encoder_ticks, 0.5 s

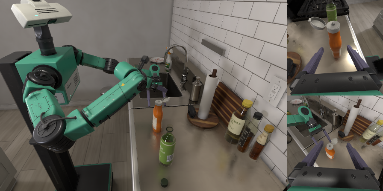R joints 59 62 -41 102 -90 58 -12, 546 -127 1208, 61 55 -57, 67 -75 0, 80. L joints 64 13 -54 30 -73 78 -92, 575 -17 1032, -3 -81 -58, -100 4 0, 80. Torso joints 855. Camera 411 -771 1563, 9 85 -52, 99 -11 1
2718,2759,1578,3204,1023,2709,1914,80,2773,2198,1438,2384,1222,2934,996,80,855

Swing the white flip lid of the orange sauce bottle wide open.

2719,2757,1578,3201,1024,2711,1913,80,2786,2244,1447,2416,1230,2973,1009,80,855
